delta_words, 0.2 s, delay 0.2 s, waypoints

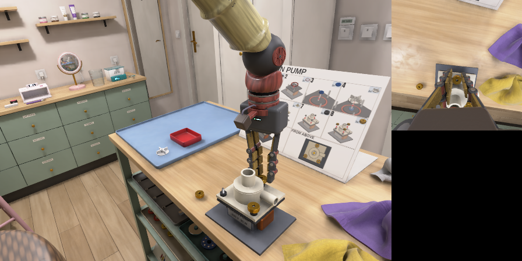R 127 365 513, 1 100 0, 75 0 -66, 24. Camera 466, -4 42 91, 99 11 0

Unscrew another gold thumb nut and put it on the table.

R right 1 near 2 cw 11 open 8
